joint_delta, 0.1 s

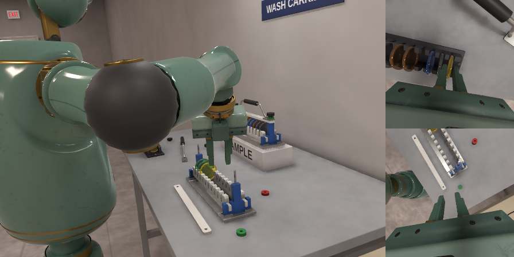R joints 93 92 -83 137 -109 90 136, 329 -317 202, 14 27 -95, 88 -48 0, 26. L joints 44 64 -45 104 106 -112 58, 431 389 63, 0 1 -100, -16 -99 -1, 14. Torso joints 356. Base. Camera -13 -845 434, 46 86 -24, 87 -48 -8

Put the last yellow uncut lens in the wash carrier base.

L495499500501493506498500 B500500500
